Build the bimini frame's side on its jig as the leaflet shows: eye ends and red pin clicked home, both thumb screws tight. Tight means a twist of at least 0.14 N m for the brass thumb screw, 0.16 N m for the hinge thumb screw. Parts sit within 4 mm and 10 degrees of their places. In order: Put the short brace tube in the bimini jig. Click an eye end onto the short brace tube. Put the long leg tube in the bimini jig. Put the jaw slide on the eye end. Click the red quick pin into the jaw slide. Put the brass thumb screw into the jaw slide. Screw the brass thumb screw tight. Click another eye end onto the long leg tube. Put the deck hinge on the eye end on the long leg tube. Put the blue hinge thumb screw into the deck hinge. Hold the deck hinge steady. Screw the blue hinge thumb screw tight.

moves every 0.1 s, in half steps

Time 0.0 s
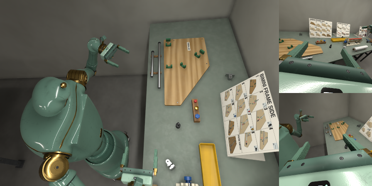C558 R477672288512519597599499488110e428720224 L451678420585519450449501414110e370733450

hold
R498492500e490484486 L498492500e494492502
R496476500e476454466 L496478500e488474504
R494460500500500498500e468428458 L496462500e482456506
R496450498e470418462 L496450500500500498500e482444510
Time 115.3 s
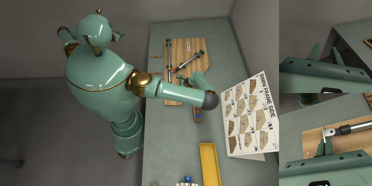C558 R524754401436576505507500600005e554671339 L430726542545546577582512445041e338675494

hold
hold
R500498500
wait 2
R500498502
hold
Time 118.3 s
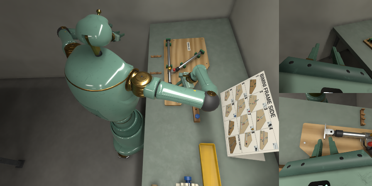C558 R531744403442581504473475593022e553669336 L430726542545546577582512445041e338675494

R538492504552418479500
R538492504552414479510
R538492504548412479500
R538492506544412479511
R538492506540412478500
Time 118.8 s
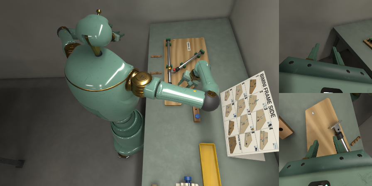C558 R541742404456590503414456526049e554669336 L430726542545546577582512445041e338675494

R538492504538410478506
R536492504536408480500
R536492504532406480500
R536492504528406480500e502494504
R538490506526406480500e502492504
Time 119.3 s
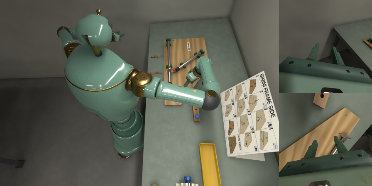C558 R552740406471596501425478437055e554668337 L430726542545546577582512445041e338675494

R538490504524404480500e502494504
R538490504520402480504
R538488504518402480500
R538488504514402482497
R536490504510406482500
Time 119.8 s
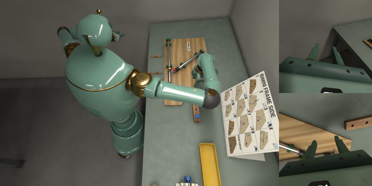C558 R562738408487599500504501400056e554668338 L430726542545546577582512445041e338675494

R532492506506412482500
R526492504504426486500
R522492504502440490500
R516494502500458492500
R510496502500476494500
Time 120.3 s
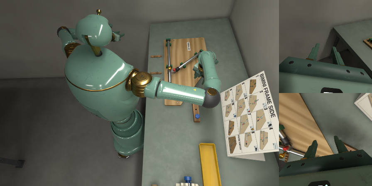C558 R569736409499600499563500423056e555668340 L430726542545546577582512445041e338675494

R504498500500488498500
hold
hold
B500500499
B495500490
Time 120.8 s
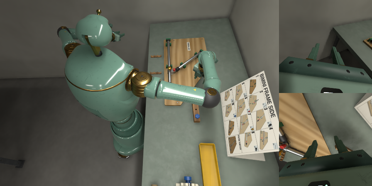C558 R570736409500600499567500426056e555668339 L430726542545546577582512444041e338675494

B487500474
B479499458
R498498494 B473499446
B470500440
B470500440
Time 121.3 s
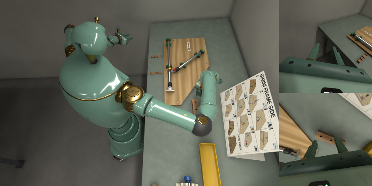C558 R564736370500600500552500415056e539668309 L452726527558546567571512430041e350675496

B474500448
B481499461
B489499479
hold
hold
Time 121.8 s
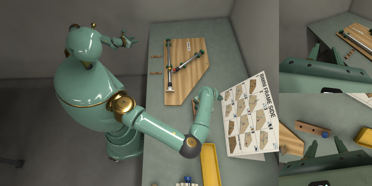C558 R559736351500600500544500410056e525668288 L461726517564546561564512424041e359675497

hold
hold
hold
hold
R500502500
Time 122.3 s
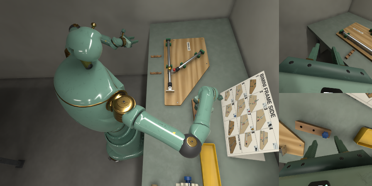C558 R559736351500600500544500410056e525668288 L461726518564546561564512424041e359675497

R498512498
R496522494
R496522496
R496516498
R498508498
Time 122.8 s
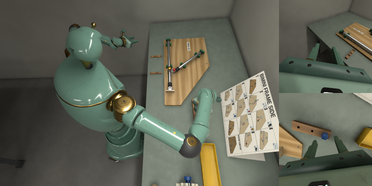C558 R558740351500600499544500410056e525669288 L461726518564546561564512424041e359675497

hold
hold
hold
hold
R498518502500500500493
R496536504500500500492
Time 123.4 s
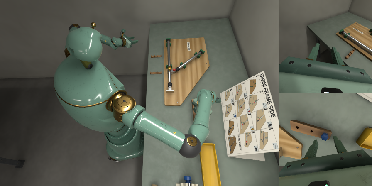C558 R558743351500600499544500410048e525670289 L461726518564546561564512424041e359675497

R498540504
R500536500
R500528498
R500518500
hold
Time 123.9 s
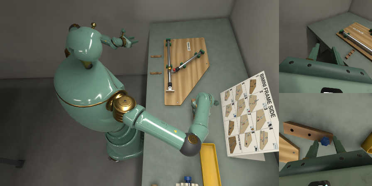C558 R558751351500600499544500410048e526673291 L461726518564546561564512424041e359675497

hold
R500500498500500500460
R500500498500500500460
R498498500500500500460
R498498500500500500490
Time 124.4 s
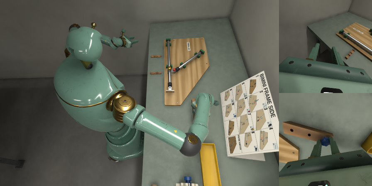C558 R558751351499600499544500410027e526673291 L461726518564546561564512424041e359675497

R500498500500500500490
R500500500500500500490
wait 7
R498498498
hold
hold
hold
